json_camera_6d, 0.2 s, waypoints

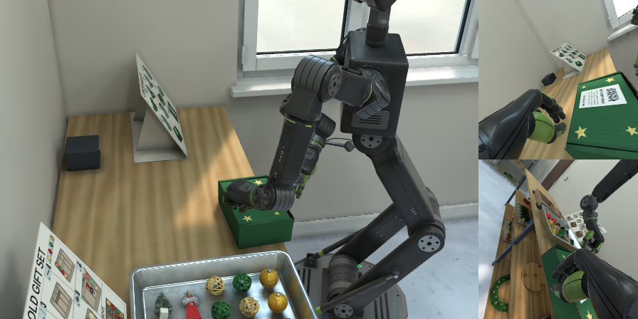R 178 99 1630, -29 90 32, -35 21 -91, 6, tips 15 36 125, 21 57 125, 4 57 125, -13 58 122, -28 60 110. L 1 130 1484, -18 60 78, 64 67 -37, 4, tips 15 -37 124, 23 -56 125, 6 -56 125, -10 -40 66, -22 -39 60. Base. Camera 1791, 2 -86 -51
{"right": {"position": [0.178, 0.099, 1.630], "rotation": [0.891, 0.372, -0.260, -0.353, 0.206, -0.913], "gripper": 0.006, "thumb": [0.015, 0.036, 0.125], "index": [0.021, 0.057, 0.125], "middle": [0.004, 0.057, 0.125], "ring": [-0.013, 0.058, 0.122], "little": [-0.028, 0.060, 0.110]}, "left": {"position": [0.001, 0.130, 1.484], "rotation": [0.745, -0.433, 0.508, 0.642, 0.670, -0.372], "gripper": 0.004, "thumb": [0.015, -0.037, 0.124], "index": [0.023, -0.056, 0.125], "middle": [0.006, -0.056, 0.125], "ring": [-0.010, -0.040, 0.066], "little": [-0.022, -0.039, 0.060]}, "base": [0.000, 0.000, 0.000]}

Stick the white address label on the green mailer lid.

{"right": {"position": [0.178, 0.110, 1.635], "rotation": [0.891, 0.372, -0.260, -0.353, 0.205, -0.913], "gripper": 0.006, "thumb": [0.015, 0.035, 0.125], "index": [0.021, 0.058, 0.125], "middle": [0.005, 0.057, 0.126], "ring": [-0.013, 0.058, 0.122], "little": [-0.028, 0.060, 0.110]}, "left": {"position": [0.000, 0.130, 1.485], "rotation": [0.745, -0.433, 0.507, 0.642, 0.670, -0.372], "gripper": 0.004, "thumb": [0.015, -0.037, 0.124], "index": [0.023, -0.056, 0.125], "middle": [0.006, -0.056, 0.125], "ring": [-0.010, -0.040, 0.066], "little": [-0.021, -0.039, 0.060]}, "base": [0.000, 0.000, 0.000]}
